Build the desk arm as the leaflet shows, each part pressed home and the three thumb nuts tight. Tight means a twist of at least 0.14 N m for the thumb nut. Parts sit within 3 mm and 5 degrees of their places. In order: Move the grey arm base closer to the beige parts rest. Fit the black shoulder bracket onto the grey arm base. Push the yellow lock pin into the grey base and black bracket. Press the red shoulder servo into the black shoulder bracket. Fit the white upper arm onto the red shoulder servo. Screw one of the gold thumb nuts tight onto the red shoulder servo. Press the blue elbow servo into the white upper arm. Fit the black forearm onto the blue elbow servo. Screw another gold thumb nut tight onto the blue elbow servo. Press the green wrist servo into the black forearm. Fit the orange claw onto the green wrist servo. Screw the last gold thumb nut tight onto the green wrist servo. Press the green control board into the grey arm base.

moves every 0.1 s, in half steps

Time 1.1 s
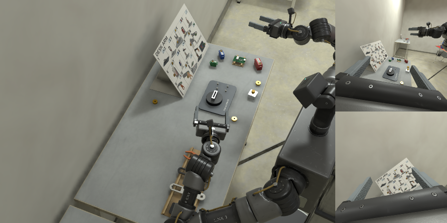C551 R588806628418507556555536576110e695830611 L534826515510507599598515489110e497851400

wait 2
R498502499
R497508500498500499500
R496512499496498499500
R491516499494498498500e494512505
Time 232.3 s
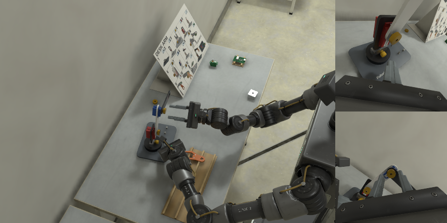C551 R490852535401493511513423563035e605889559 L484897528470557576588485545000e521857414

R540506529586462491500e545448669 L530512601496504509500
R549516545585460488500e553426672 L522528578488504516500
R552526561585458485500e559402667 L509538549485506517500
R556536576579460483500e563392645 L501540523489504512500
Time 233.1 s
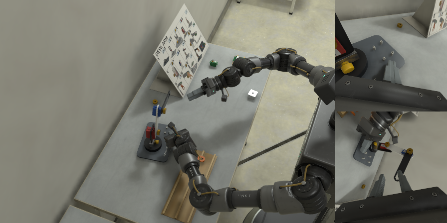C551 R513864565411530466487412454035e630853616 L489907546466560573591500542000e524860433

R551540614547476480500 L500536497
R548538614543478479500 L501544496
R544536616539480481500
R542536619537484480500e522442521
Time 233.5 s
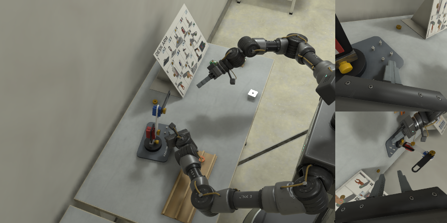C551 R524870587421551465487431429035e639840623 L489907547466557575591500542000e525861433

R540536618535486479500
R540532621533488479500
R540532621531490478500
R539530620530492480500
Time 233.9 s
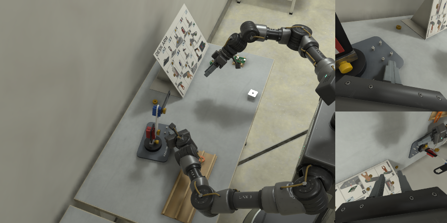C551 R536877616435571475487456411035e641830626 L489907547466557575591500542000e525861433

R539530620528494478500
R539530623528498476500
R538532624528500476500
R535534618528504476500e463470493
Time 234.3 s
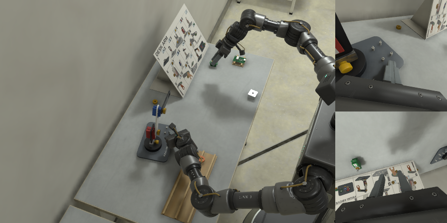C551 R546883642448585488484477404035e637824625 L489907547465557575591500542000e525861433

R533538611526510474500e458476487
R527542589523516475500e457486488
R513548557518520479500
R499542529512518484500
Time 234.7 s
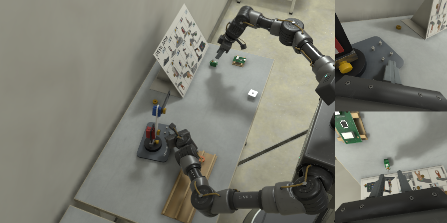C551 R554891660463593507473496404035e629821623 L489907547465557575591500542000e525861433

R492532511
R489518505
R490512503
R493510502
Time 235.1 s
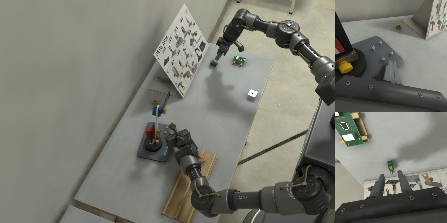C551 R553894661467594510469499405035e625822621 L489907547465557575591500542000e525861433

hold
hold
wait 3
R496504502
hold
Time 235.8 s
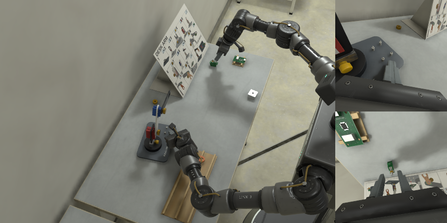C551 R553895661467594510469499405035e626822621 L489907547466557575591500542000e525861433

R496504502
hold
hold
R490518503 L499548494
R484534505500498497500 L500552493
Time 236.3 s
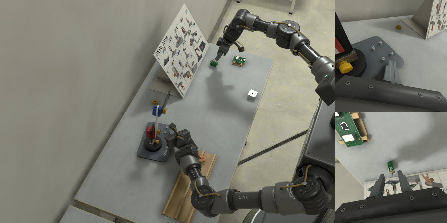C551 R553896661466594510469499405035e625823621 L489907547465556575591500542000e525861433

R478548506 L500554493
R476552505 L500558493
R481542506
R485528507
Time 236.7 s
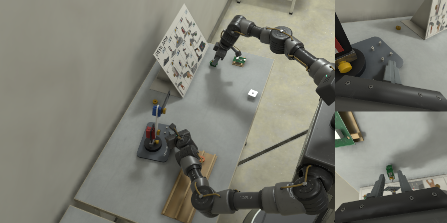C551 R550904662467594510470499405035e617827617 L489907547465555576591500542000e525862433

R491518506
hold
R493506502
hold
hold
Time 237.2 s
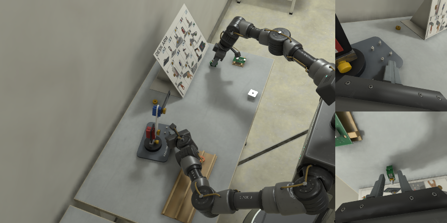C551 R550905662467594510469500405035e616828616 L490907547465555576591500542000e525862433

hold
R493508502
R492510504
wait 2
R493506502
hold
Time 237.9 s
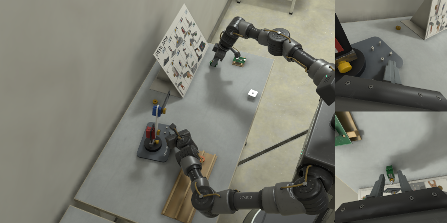C551 R549906662467594510469500405035e616828616 L490907547465555576591500542000e525862433

R493506502501500498465
hold
hold
R493508502498500499500
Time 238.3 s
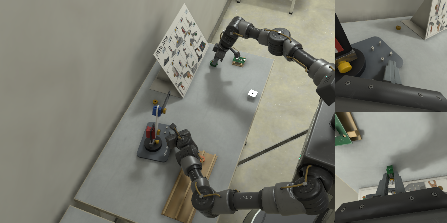C551 R549906662467594511469500405016e616828616 L490907547465555576591500542000e525862433

hold
hold
L499558492
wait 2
R493494502
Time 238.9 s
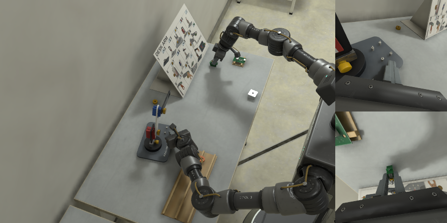C551 R549906662467594510469500405016e616828616 L490907547465555576591500542000e525862433

R493480502501496498500
R494470498511480498500
R495462494524462498500
R494450488537444497500
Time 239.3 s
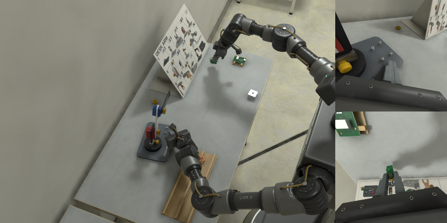C551 R549898661466593515484510402016e623824620 L489907547465555576591500542000e525862433

R491442481547432497500
R487442473552428496500
R480444466555428496500e551462518
R478450459556430494500
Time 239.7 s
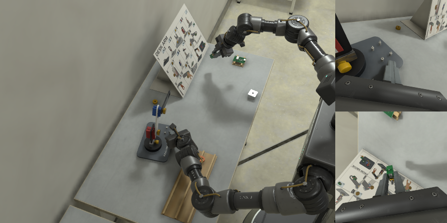C551 R549886656459587528529542414016e636816625 L490907547465555576591500542000e525862433

R474454454558432495500
R469458448561436495500
R466460441564440494500
R462464433568442492500
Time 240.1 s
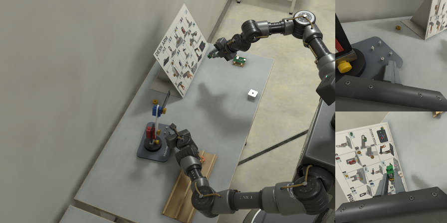C551 R543873643442570542566570473016e642813626 L490907547465555576591500542000e525862433

R459468428570444492500
R455472420571448490500e473490493
R452474413574452490500e461486486
R450478409577456489500e446490483
